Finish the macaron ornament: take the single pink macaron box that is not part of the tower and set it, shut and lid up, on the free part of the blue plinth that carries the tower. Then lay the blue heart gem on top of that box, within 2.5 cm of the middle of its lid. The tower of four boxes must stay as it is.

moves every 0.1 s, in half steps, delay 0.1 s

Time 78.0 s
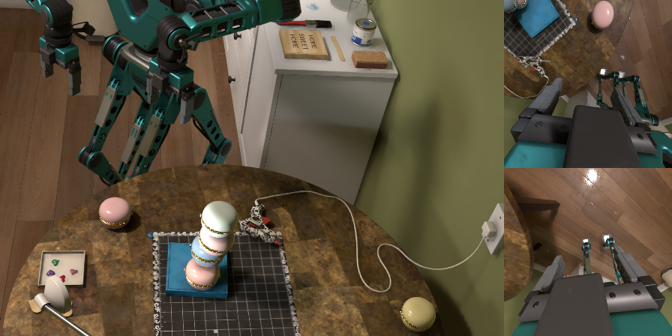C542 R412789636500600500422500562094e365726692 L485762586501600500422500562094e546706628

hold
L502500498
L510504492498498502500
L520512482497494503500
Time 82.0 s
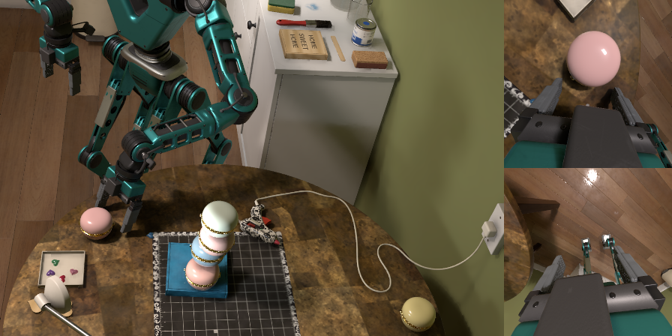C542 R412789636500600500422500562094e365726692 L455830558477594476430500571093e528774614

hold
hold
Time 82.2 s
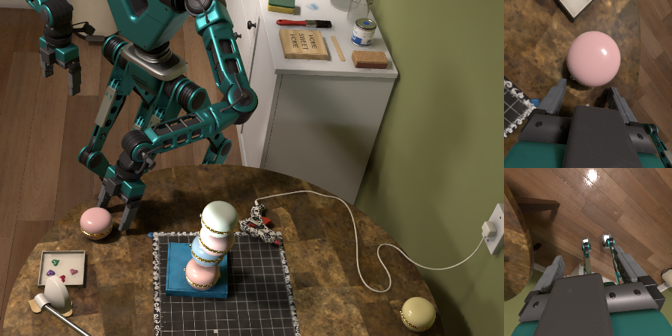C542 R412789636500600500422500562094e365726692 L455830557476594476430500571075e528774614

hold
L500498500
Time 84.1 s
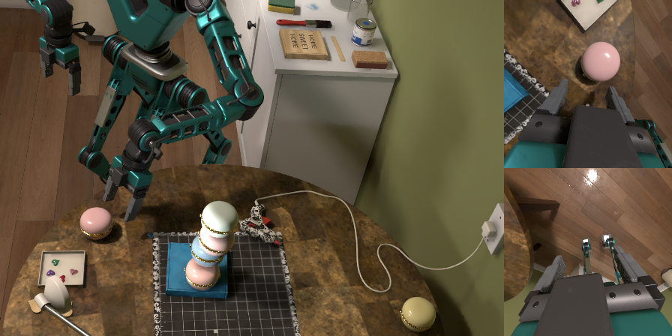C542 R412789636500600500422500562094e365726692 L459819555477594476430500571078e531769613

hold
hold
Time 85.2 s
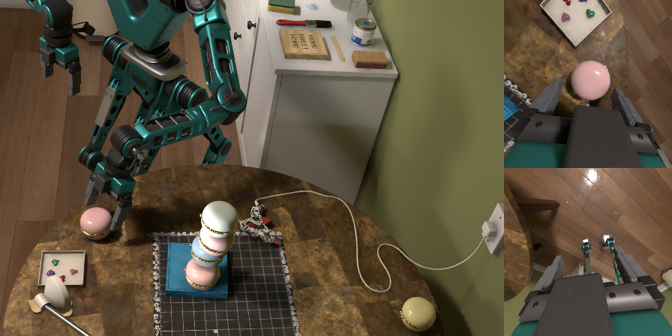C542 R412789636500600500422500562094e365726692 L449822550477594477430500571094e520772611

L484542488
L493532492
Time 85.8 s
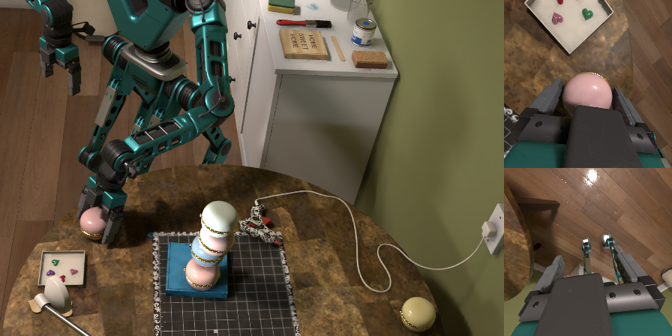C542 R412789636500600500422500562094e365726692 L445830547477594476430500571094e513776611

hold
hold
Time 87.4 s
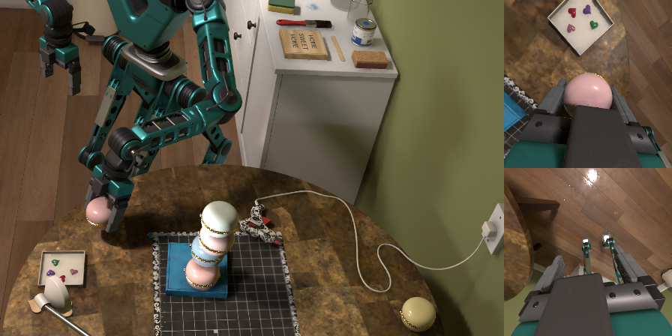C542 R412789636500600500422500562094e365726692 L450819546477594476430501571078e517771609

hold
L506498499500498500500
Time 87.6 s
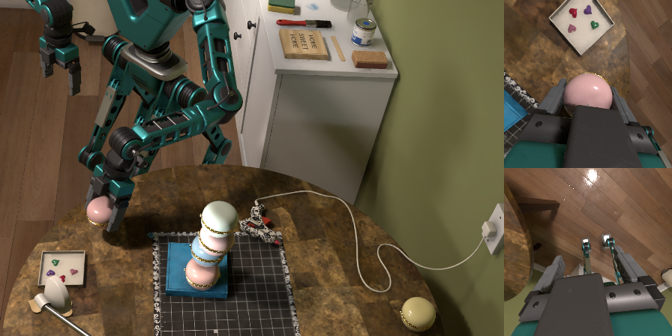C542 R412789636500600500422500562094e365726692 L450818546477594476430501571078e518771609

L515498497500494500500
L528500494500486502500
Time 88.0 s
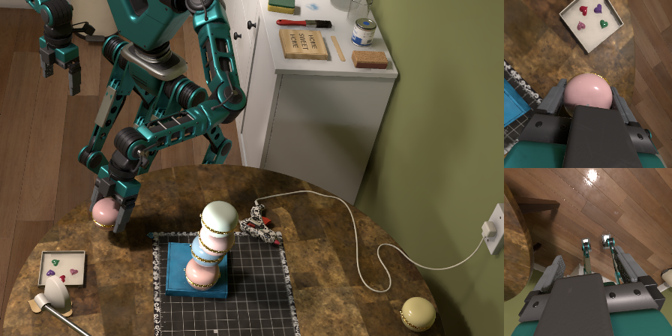C542 R412789636500600500422500562094e365726692 L455818545478594474424500565078e520770610

L562500489502470500500
L568500488500468500500
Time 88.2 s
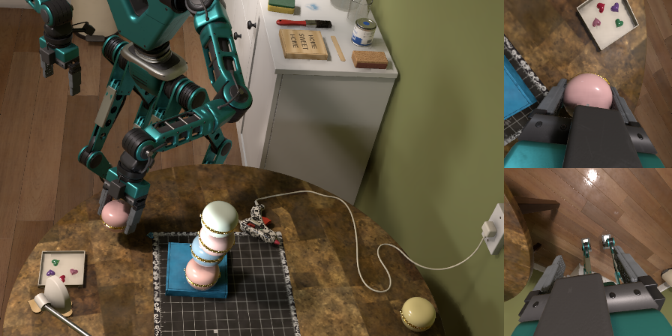C542 R412789636500600500422500562094e365726692 L461818544481594472418500557078e524770611

L570500487500468500500
L568498488500466498500
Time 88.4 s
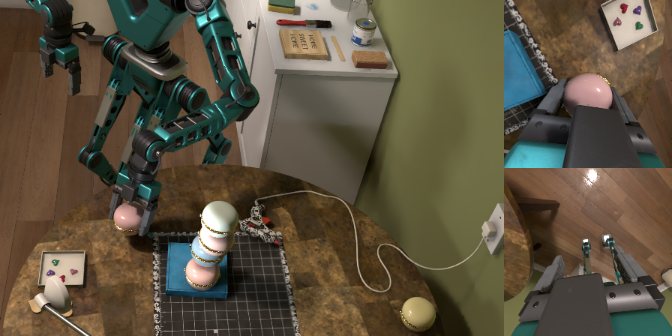C542 R412789636500600500422500562094e365726692 L469819542484594470411500546078e528769612

L568498490500466498500
L570500489500468500500
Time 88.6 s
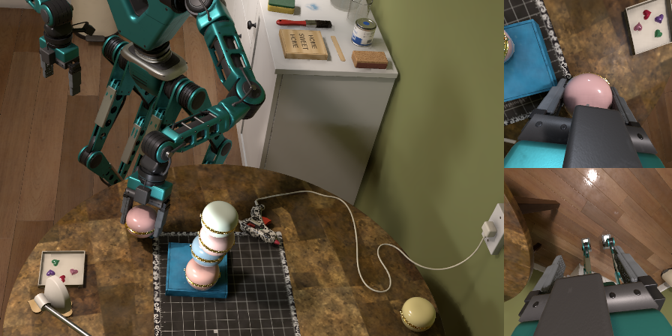C542 R412789635500600500422500562094e365726692 L476818541489594468406500534078e532768613

L570502487500468500500
L566504480500466500500e518486504
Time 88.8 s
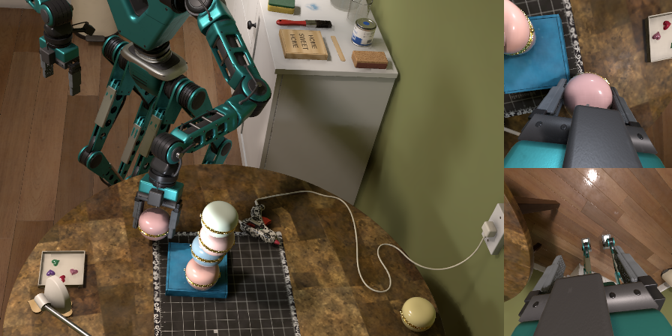C542 R412789636500600500422500562094e365726692 L485819540493594467402500522078e535767615

L559506472500468500500
L551508464500470500500
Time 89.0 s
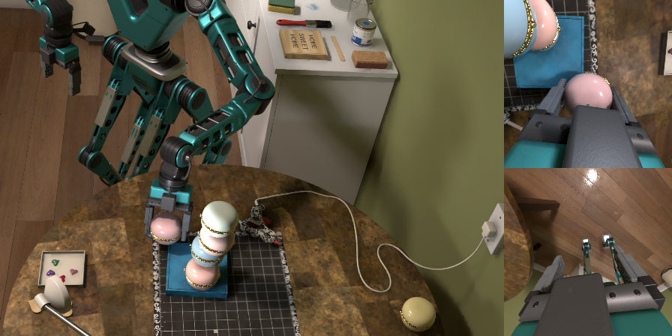C542 R412789636500600500422500562094e365726692 L492819537497594467400500509078e538765615

L541510464498472500500
L527512471498480498500
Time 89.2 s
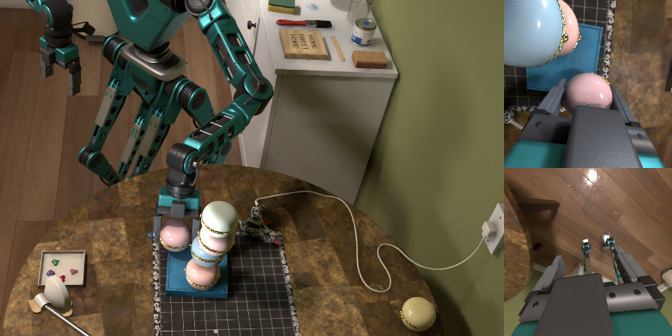C542 R412789636500600500422500562094e365726692 L497820533501594467400500498078e537765615

L518512482500486498500
L508514490500492500500
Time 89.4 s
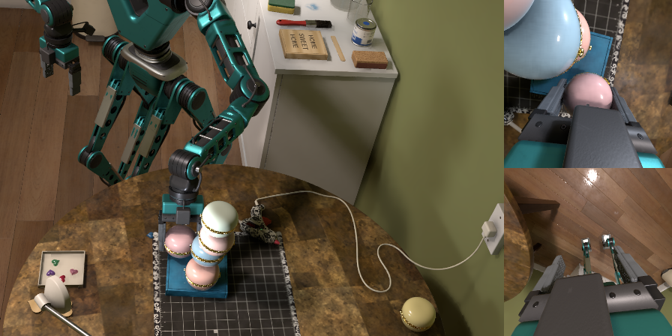C542 R412789636500600500422500562094e365726692 L500822530504594467400501491078e534766614

L505514495
L502510498
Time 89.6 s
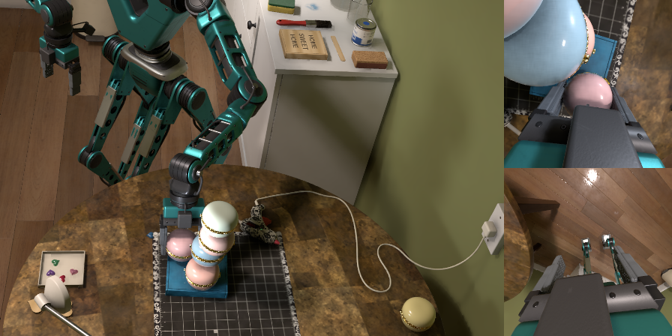C542 R412789636500600500422500562094e365726692 L501824529504594467401500488078e533767613

L500504500500500500516
hold
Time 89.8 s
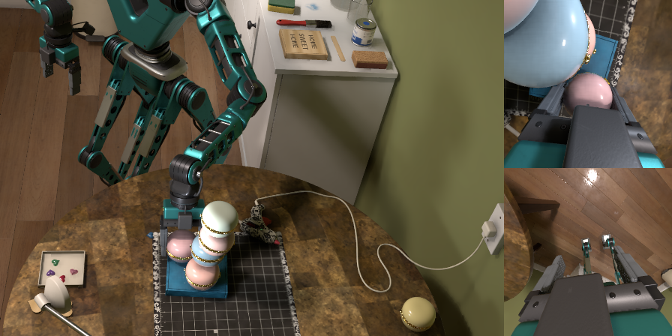C542 R412789636500600500422500562094e365726692 L501824529505594467401501488078e533767613

hold
hold
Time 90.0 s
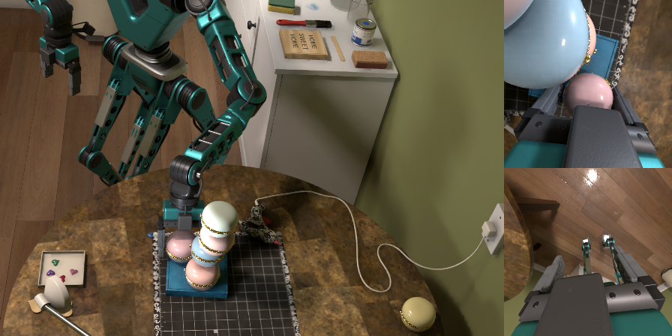C542 R412789635500600500422500562094e365726692 L501825529505594467401501488093e533767613

hold
hold
L498494508
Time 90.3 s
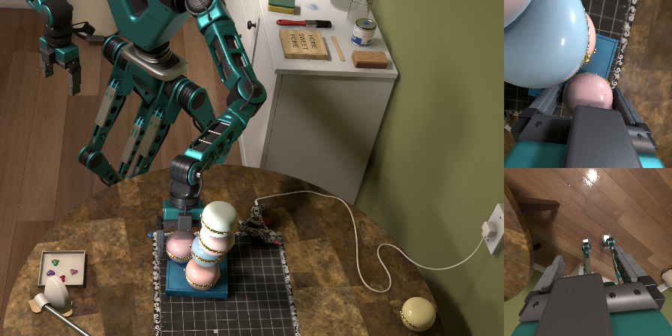C542 R412789636500600500422500562094e365726692 L501824529505594467401500488094e533767613

L498484518
L497470532
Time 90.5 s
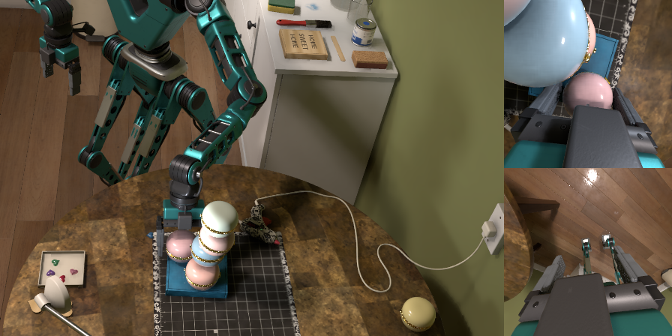C542 R412789635500600500422500562094e365726692 L501824530505594467401501488094e533767614

L492464545502500500500
L475476550511500498500
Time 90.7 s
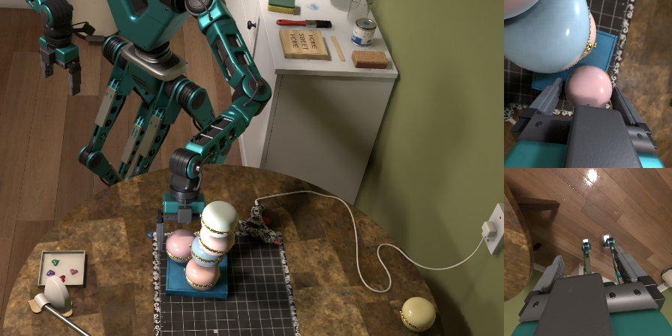C542 R412789635500600500422500562094e365726692 L501821533505594466401500488094e537766615

L457494548523500499460
L445514537531500499460
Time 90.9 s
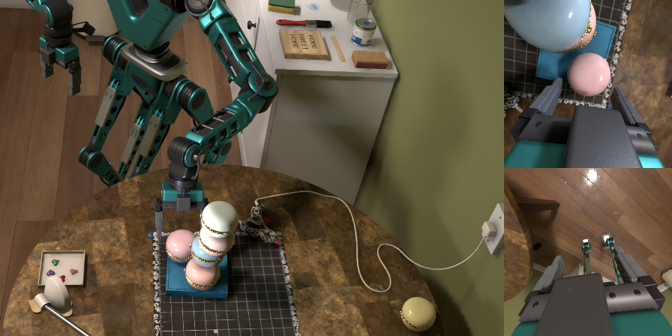C542 R412789636500600500422500562094e365726692 L498818539505595469401501488094e539764616

L443528528533498497460
L443530524530498496460
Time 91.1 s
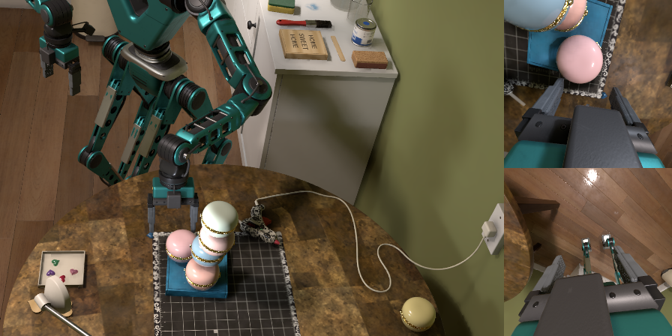C542 R412789636500600500422500562094e365726692 L492819543505598481401503488084e534766613

L453524518523500497461
L468516513517500498500
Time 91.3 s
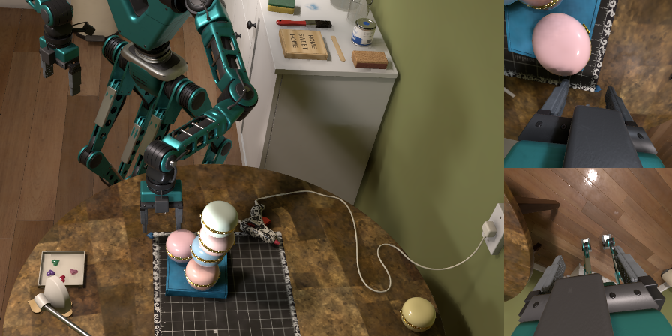C542 R412789635500600500422500562094e365726692 L486822546507599492401506488066e525769611

L482508508511500498500
hold
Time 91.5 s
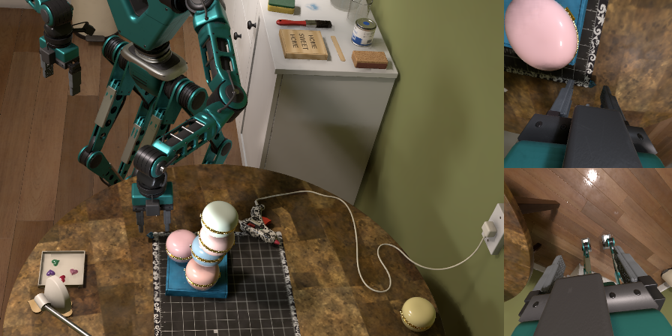C542 R412789636500600500422500562094e365726692 L482824547508600499401508488048e519769609

L498502502
hold
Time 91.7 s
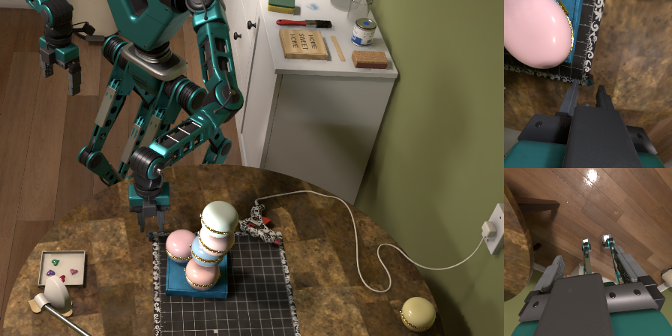C542 R412789636500600500422500562094e365726692 L481825548508600501401508489036e518770609

L500500500
hold
L502508500
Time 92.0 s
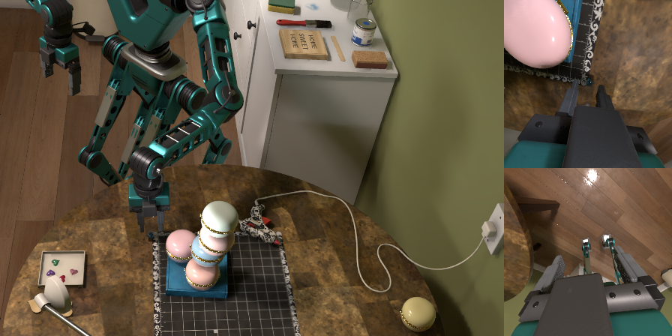C542 R412789636500600500422500562094e365726692 L481825548508600501401508489036e518770609

L502518500
L500528500
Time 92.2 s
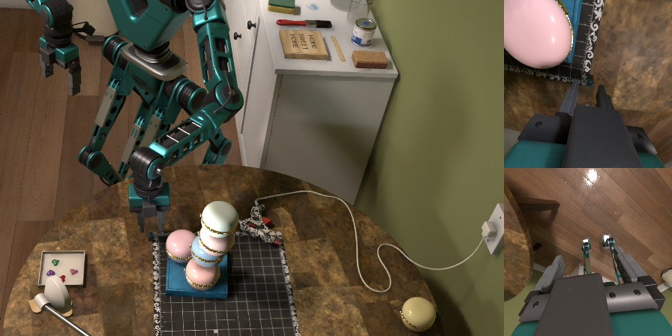C542 R412789636500600500422500562094e365726692 L481825548508600501401508489036e518770609

L500532500
L500528500
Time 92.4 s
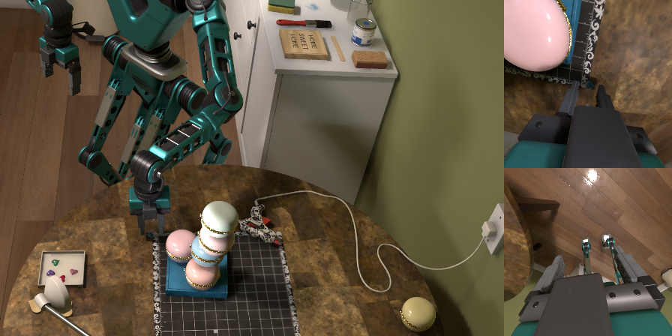C542 R412789636500600500422500562094e365726692 L481828548508600501401508489036e517771609

L500520500
L500510500
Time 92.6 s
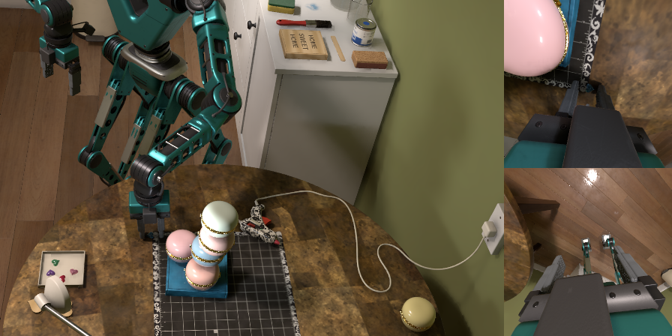C542 R412789636500600500422500562094e365726692 L481832548508600501401508489036e517772610

hold
L500504500
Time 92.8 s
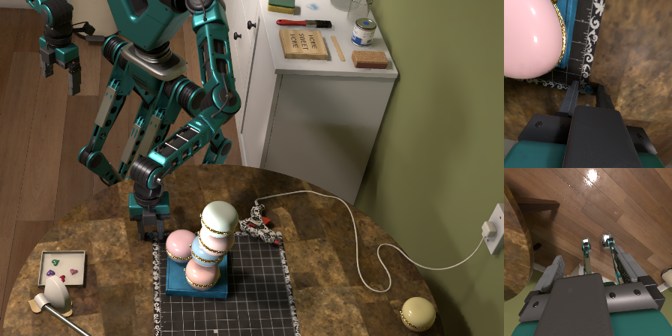C542 R412789636500600500422500562094e365726692 L481833548508600501401508489035e517772610

L502504500500500500477
hold
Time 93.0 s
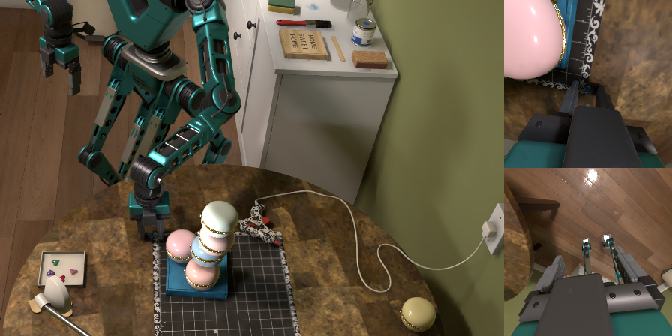C542 R412789636500600500422500562094e365726692 L481833548508600501401508489035e517772610

hold
hold
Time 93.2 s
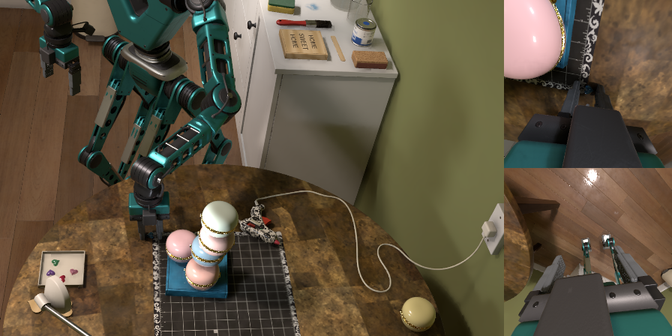C542 R412789636500600500422500562094e365726692 L481833548507600501401507489027e517772610

hold
hold
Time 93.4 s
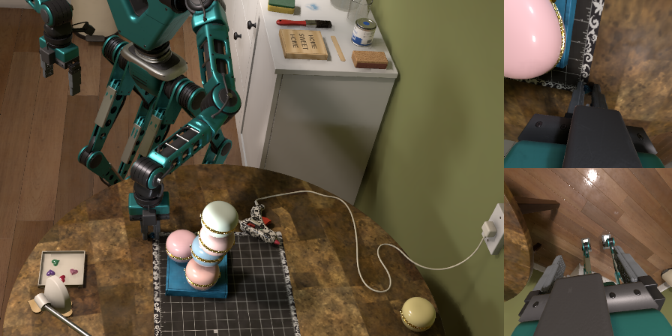C542 R412789636500600500422500562094e365726692 L481833548507600501401507489017e517773610

L502500498
L502492498500500500494
L502478498
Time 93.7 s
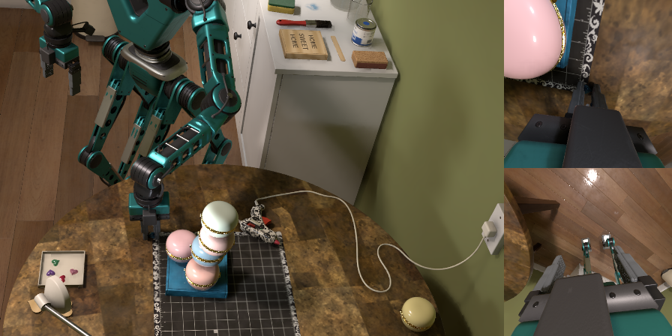C542 R412789636500600500422500562094e365726692 L481833548508600501401508489017e517772610

L502458498
L503446497e508474492
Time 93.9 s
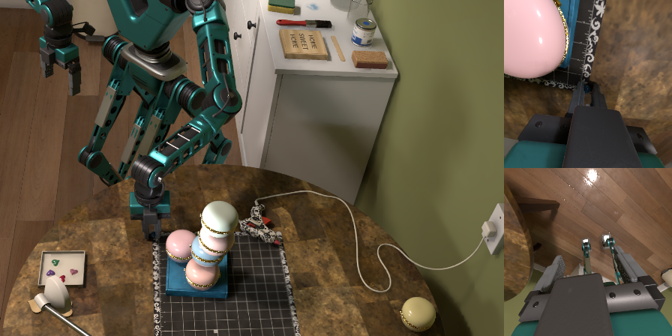C542 R412789635500600500422500562094e365726692 L482831548508600501401508489017e518772610

L505454495
L505470495
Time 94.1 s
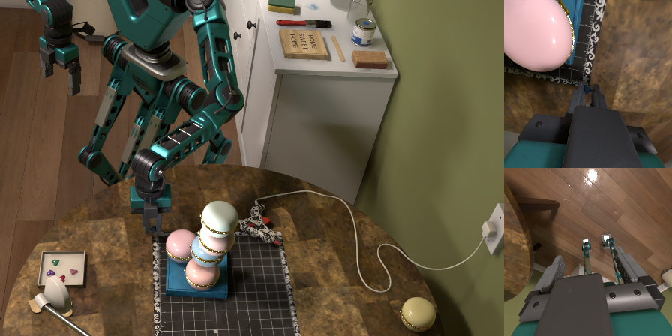C542 R412789636500600500422500562094e365725692 L482825547508600501401508489017e519769609

L502486498
hold
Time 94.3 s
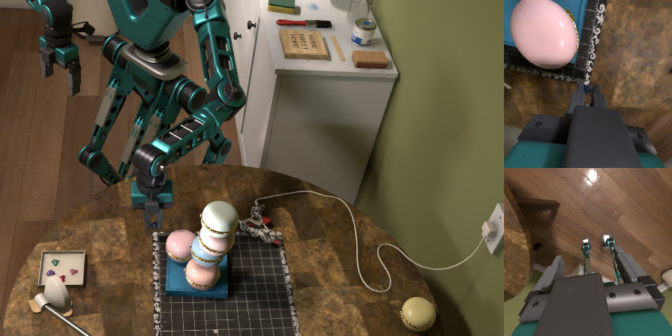C542 R412789636500600500422500562094e365725692 L482821547507600501401507489017e519767609

hold
hold
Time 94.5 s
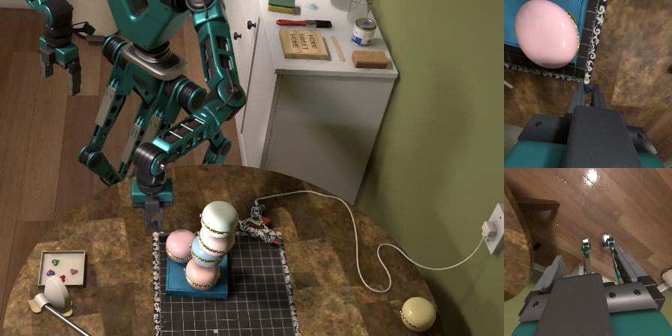C542 R412789636500600500422500562094e365725692 L482820547507600501401507489017e519767609

L505494495500498500500
L510484492500494500500
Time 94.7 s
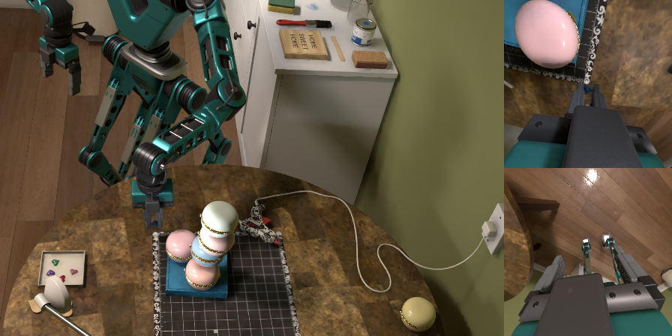C542 R412789636500600500422500562094e365725692 L483820547507600501401507489017e519767609

L518470485498490502500
L526458477495486503500
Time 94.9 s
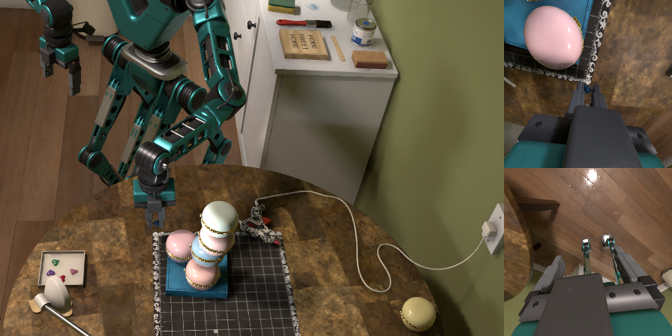C542 R412789636500600500422500562094e365725692 L484818546507600501401507486017e519767608

L539452464493482505500
L549454454493478505500
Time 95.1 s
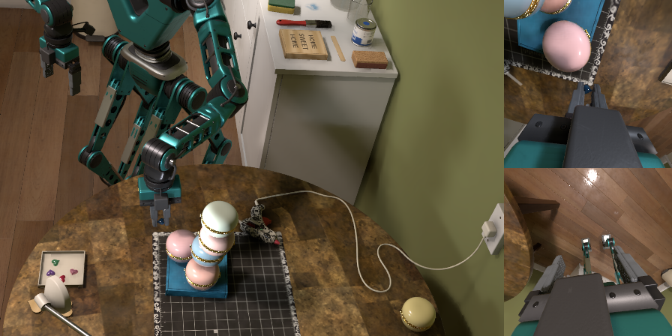C542 R412789636500600500422500562094e365725692 L487813542506600499402505479017e520765608

L554474452493480505500
L548496457493484503500
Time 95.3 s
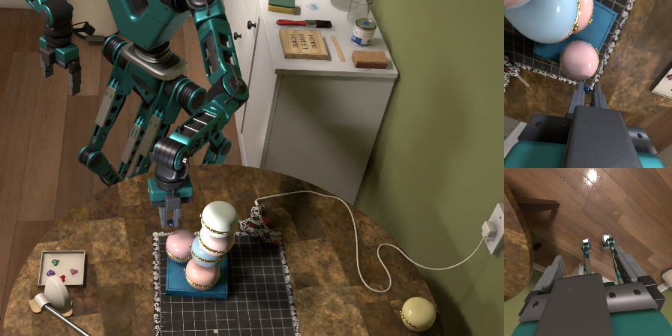C542 R412789636500600500422500562094e365725692 L493808537504600497404503471017e520762607

L538508467496488501500
L521514480496492501500
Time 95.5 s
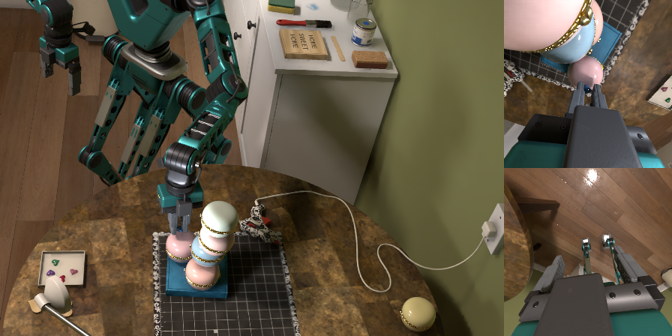C542 R412789636500600500422500562094e365725692 L499808533503600495406501465017e519760606

L510518490
L505516497
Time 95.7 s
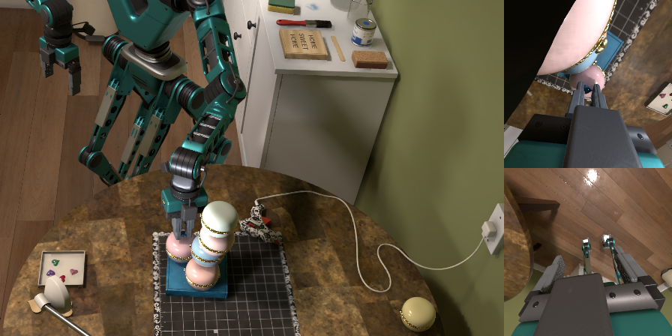C542 R412789636500600500422500562094e365725692 L501810531503600494407500463017e518759606

L500510500
hold
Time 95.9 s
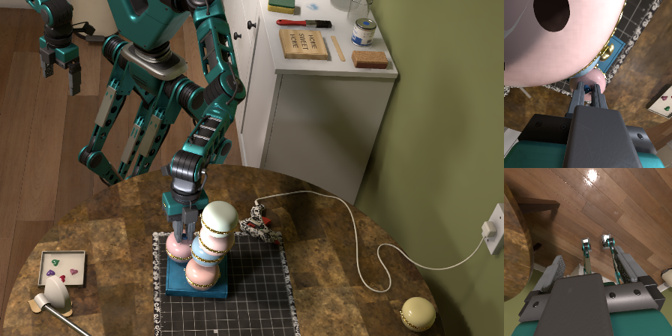C542 R412789636500600500422500562094e365725692 L501812531503600494407500463017e518760606

hold
hold
L500500500500500500514
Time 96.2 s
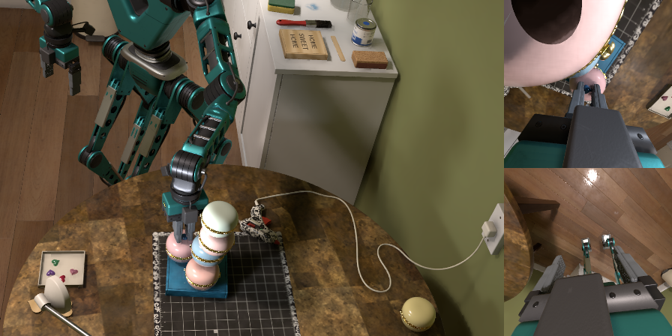C542 R412789636500600500422500562094e365725692 L501812531503600494407500463017e518760606

hold
hold
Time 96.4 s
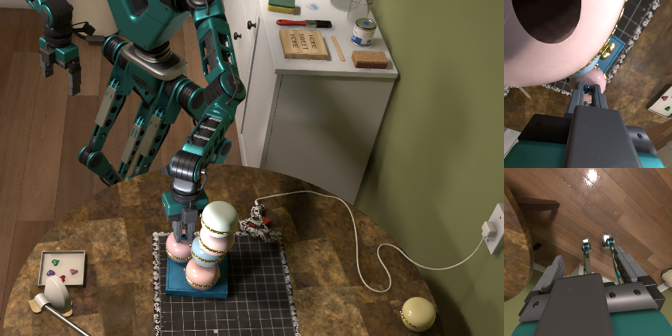C542 R412789636500600500422500562094e365725692 L501812531503600494407500463023e518760606

hold
L500496500
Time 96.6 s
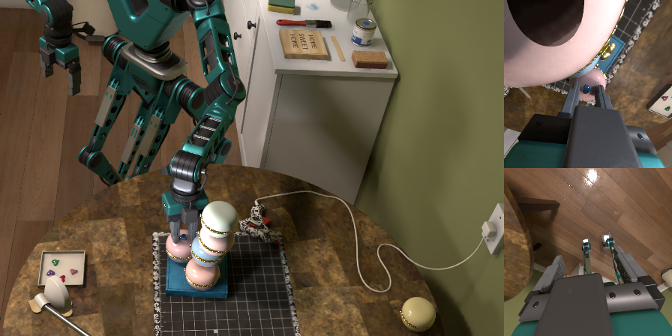C542 R412789636500600500422500562094e365725692 L501812531503600494407500463031e518760606

L500488502
L496476507
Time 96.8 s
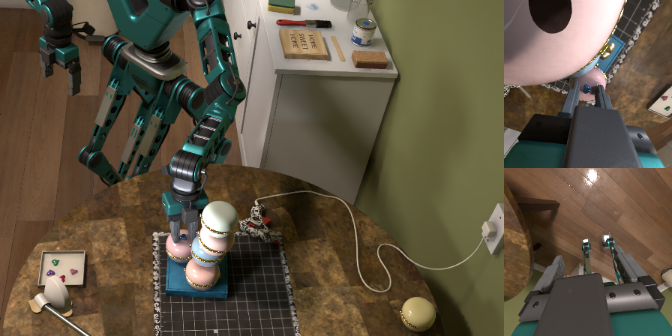C542 R412789636500600500422500562094e365725692 L501811531503600494407500463031e518760606

L492462517
L486456534
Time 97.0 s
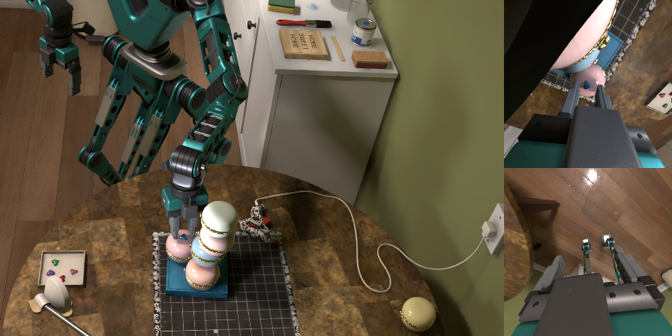C542 R412789636500600500422500562094e365725692 L500808532503600494407500463031e519760606

L480456553
L479460559e549496517
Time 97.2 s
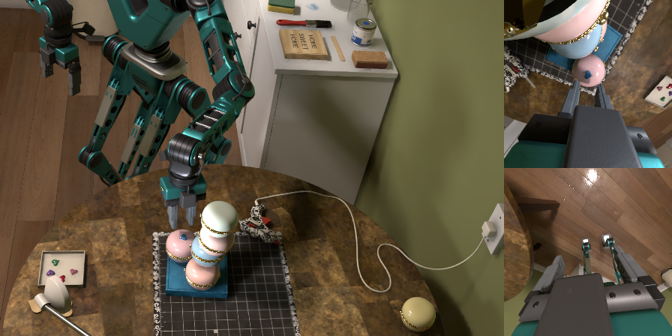C542 R412789636500600500422500562094e365725692 L498803537503600493407500463031e524760607

L480468555
L482478543
